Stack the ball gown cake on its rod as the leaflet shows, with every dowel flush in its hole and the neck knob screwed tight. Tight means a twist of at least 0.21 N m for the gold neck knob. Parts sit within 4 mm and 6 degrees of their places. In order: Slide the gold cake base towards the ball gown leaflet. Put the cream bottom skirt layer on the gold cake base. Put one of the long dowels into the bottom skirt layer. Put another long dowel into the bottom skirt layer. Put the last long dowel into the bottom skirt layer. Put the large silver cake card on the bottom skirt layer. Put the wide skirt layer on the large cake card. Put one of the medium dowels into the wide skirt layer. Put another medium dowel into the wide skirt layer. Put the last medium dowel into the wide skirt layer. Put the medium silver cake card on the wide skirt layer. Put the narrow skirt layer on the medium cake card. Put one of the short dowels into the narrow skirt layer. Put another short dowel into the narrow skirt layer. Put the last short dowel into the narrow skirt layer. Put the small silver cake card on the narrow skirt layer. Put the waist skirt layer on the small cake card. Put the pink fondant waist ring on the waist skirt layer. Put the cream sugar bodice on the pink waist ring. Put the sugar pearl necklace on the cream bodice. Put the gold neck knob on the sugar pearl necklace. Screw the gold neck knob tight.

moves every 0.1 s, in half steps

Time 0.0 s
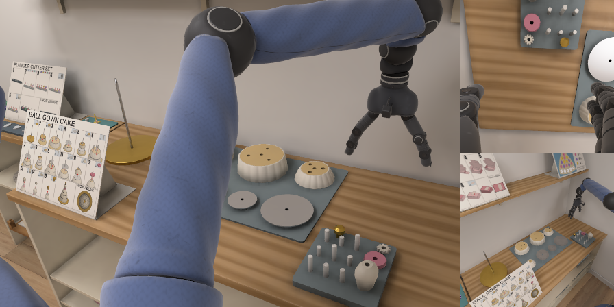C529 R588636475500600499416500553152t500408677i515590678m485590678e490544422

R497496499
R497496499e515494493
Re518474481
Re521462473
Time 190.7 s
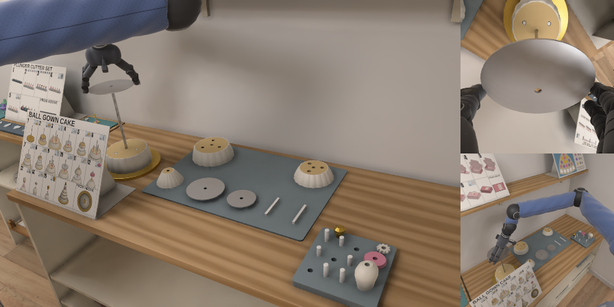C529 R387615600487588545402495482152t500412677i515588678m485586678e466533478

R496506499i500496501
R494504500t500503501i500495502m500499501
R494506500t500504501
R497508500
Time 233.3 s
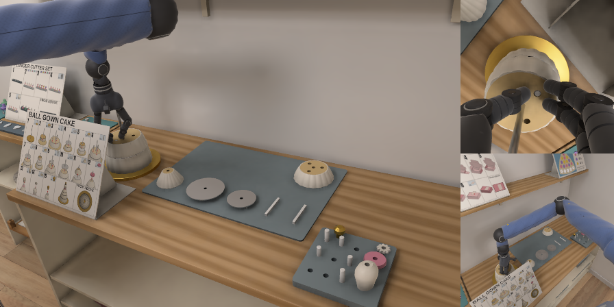C529 R382660589496600508402498481018t500479677i515518678m485519678e450542503

hold
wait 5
R497490500
R497478500
R497468500
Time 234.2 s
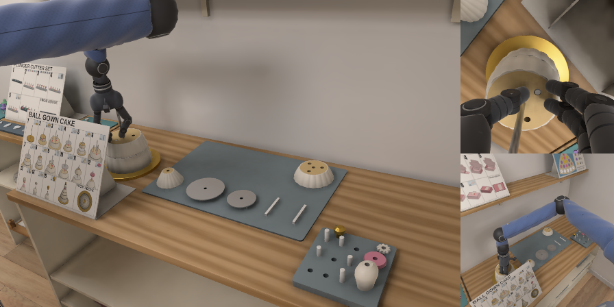C529 R383658589496600509402498481022t500477677i515521678m485521678e450541502

R496462499
R496468499
hold
R499496499
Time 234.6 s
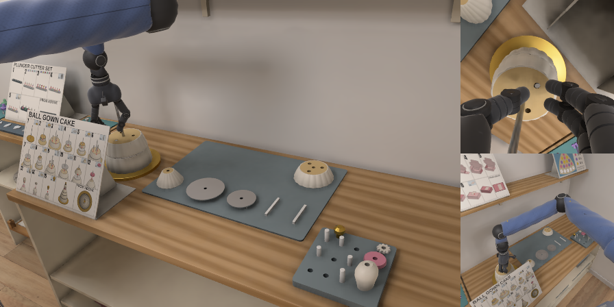C529 R382653589496600509402498481022t500477677i515521678m485521678e451538502

hold
hold
R511482489
R530468474500504500500
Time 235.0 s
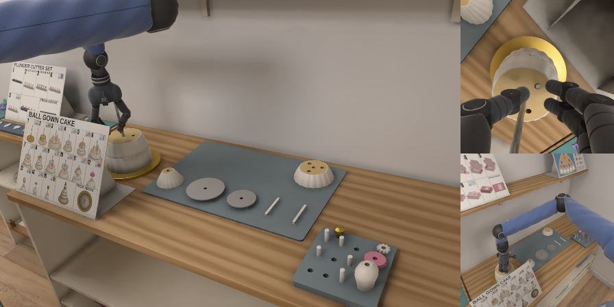C529 R384652589496600508402498481022t500477677i515521678m485522678e452537501

R553470454501514501500e545484440
R572484439501522501500e554490423
R582492432501526501500e557500412
R583496431501524501500e555502408
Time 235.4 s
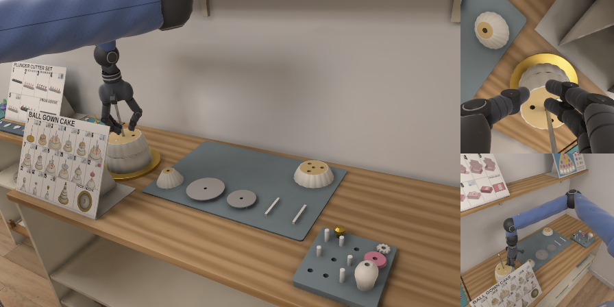C529 R399647577497599510400497496022t500477677i515521678m485522678e463534485

R582502432500522500500
R583502433500522500500
R582506432500522500500
R583506431500520500500e537508400
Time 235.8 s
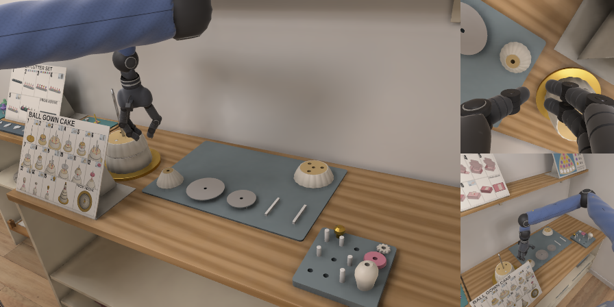C529 R417649562498599512401497512022t500477677i515521678m485522678e473536464

R582506432500518500500e531502406
R582506432500518500500e526504403
R582508432501520501500e524508399
R585508432501520501500e520504400
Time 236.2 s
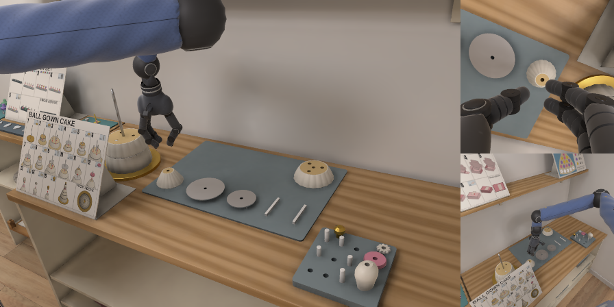C529 R436650548499599513404496526022t500477677i515521678m485522678e479536443

R580512431500518500500e516510404
R583506433501518499500e511504408
R582508432501518499500
R582508432500518500500
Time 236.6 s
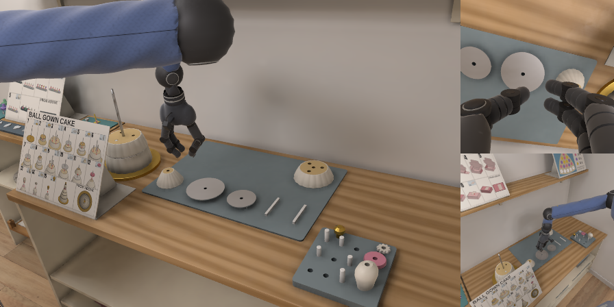C529 R454653533500599514408495539022t500477677i515521678m485522678e482537423

R583510431500518500500
R585510432501518499500
R583510433501518499500e497500425
R582510432500518500500
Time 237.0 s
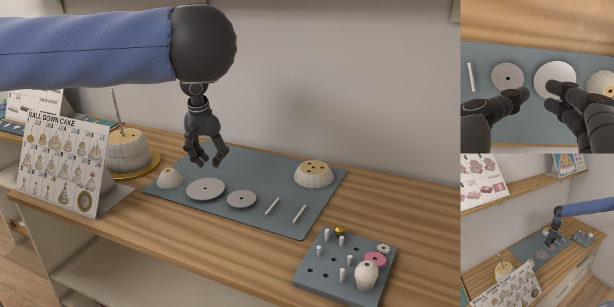C529 R471656520502599514413494550022t500477677i515521678m485522678e482538405

R582510432501518499500
R582510432501520499500
R582510432501520499500
R582510432501518499500e491498448
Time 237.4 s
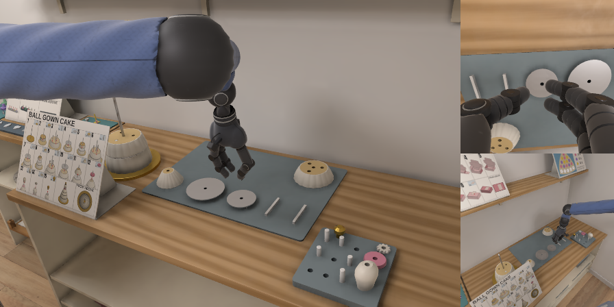C529 R489659506503599514421494561022t500477677i515521678m485522678e480539390

R583512431500518497500
R583510433501520499500
R582512432500520500500
R582514432501520499500
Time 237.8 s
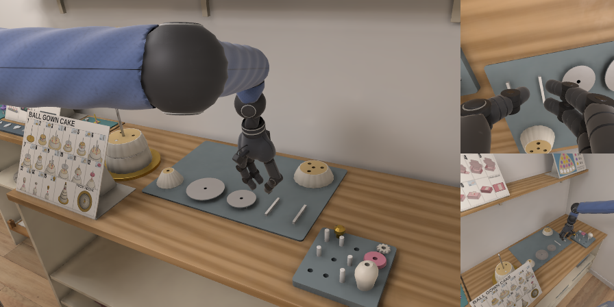C529 R510662489505599514432493573022t500477677i515521678m485522678e478539380

R580516433501520499500
R580516433500520497500e493502479
R580518433500522497500e496500487
R582520435503522497500
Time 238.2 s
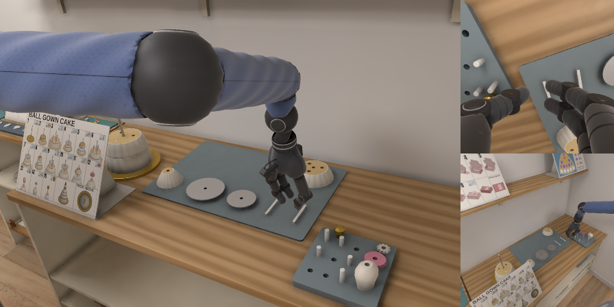C529 R529667475508599514444493583022t500477677i515521678m485522678e476540374

R579526435501518499500
R572530439500514497500
R552532456
R529530472
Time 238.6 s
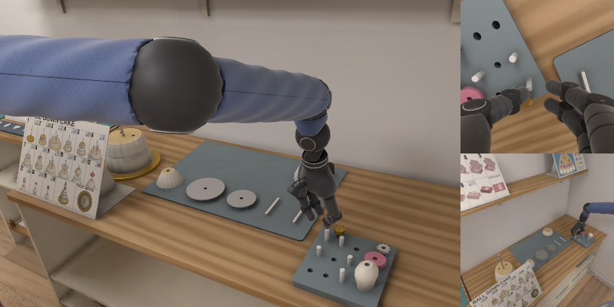C529 R543673464510599513453493588022t500477677i515521678m485522678e476542373

R509516489
R500502497
hold
hold
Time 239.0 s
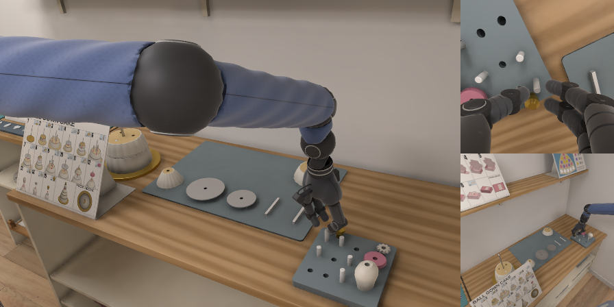C529 R546677461510599513453493588022t500477677i515521678m485522678e476543373

hold
hold
R496496501
hold
R496496501
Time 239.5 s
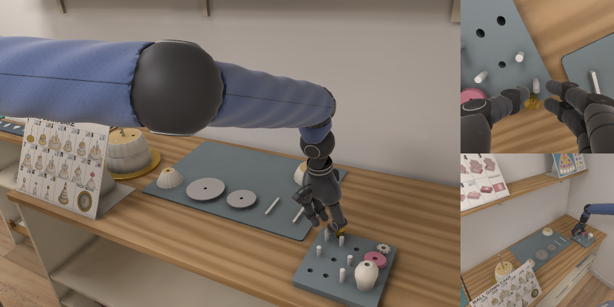C529 R546677462511599513453493588022t500477677i515521678m485522678e476543373

hold
R497496500
hold
R496504499
R494518497
R496526496
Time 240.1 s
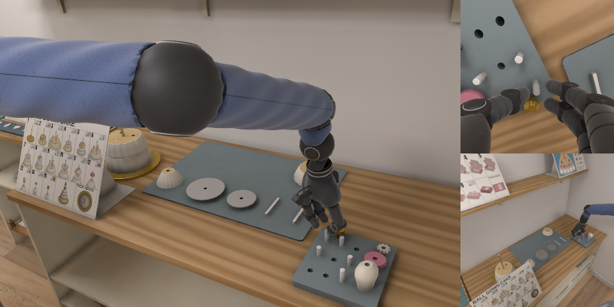C529 R546679461510599513453493588022t500477677i515521678m485522678e476543374

R497524497
R496516499
R496506499
hold
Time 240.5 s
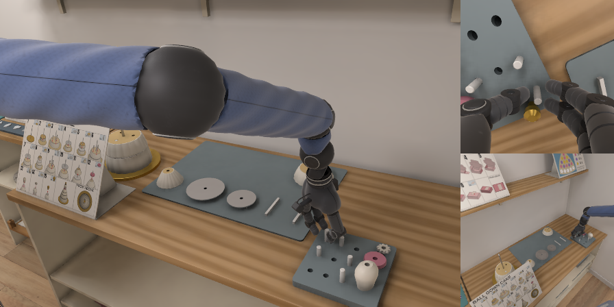C529 R546683461510599513453493588022t500477677i515521678m485522678e476545375

hold
hold
hold
Rt500505500i500497501m500495500
Rt500506500i500496501m500494500
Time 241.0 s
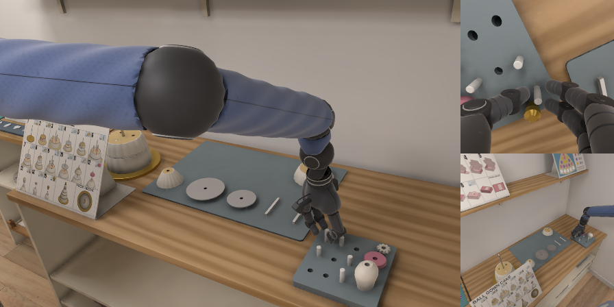C529 R546683461511599513453493588020t500478677i515521678m485521678e476545375

Rt500506500i500495500m500494500
Rt500505500i500494500m500495500
Rt500504499i500496499m500497499
Rt500511496i500491497m500491497
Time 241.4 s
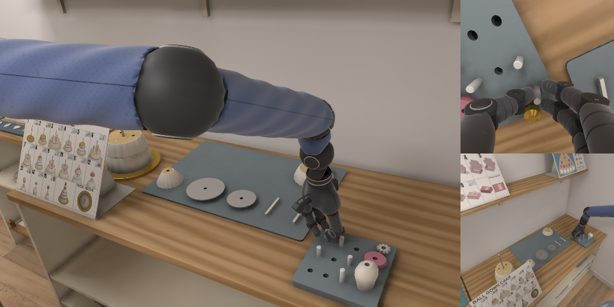C529 R546683461511599513453493588008t500485677i515515678m485515678e476545375

hold
Rt500507497i500495498
Rt500504498i500499500m500494498
Rt500502499i500502501m500495498
